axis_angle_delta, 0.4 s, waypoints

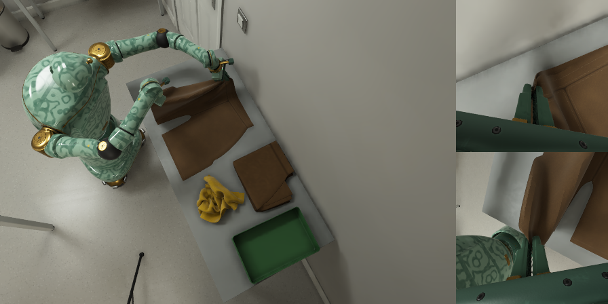R 452 123 999, -25 23 -94, 95 -13 -28, 4. L 720 430 902, 41 25 -88, 19 -96 -18, 5. Base. Camera 938 -426 2224, -5 33 -94, 94 33 6

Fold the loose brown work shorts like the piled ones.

right position: -0.8 0.3 0.0; rotation: -0.39 0.21 -0.90 0.3; gripper: 0.3
left position: -0.6 0.2 0.0; rotation: -0.20 0.00 -0.98 0.5; gripper: 0.3
base: 0.7 -0.5 0.3
